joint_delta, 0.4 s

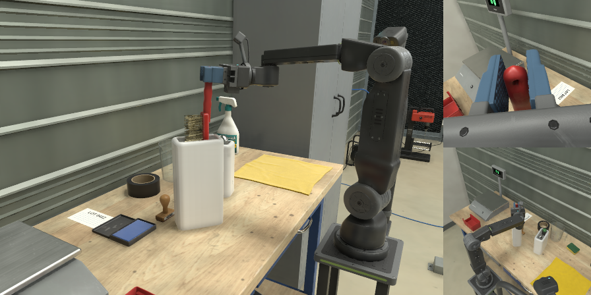R joints 12 -6 102 97 63 82, 421 79 433, 65 76 6, 76 -65 0, 22. Camera -98 863 520, 49 -82 -29, -86 -52 1

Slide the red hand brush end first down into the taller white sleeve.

R510541607563536344479
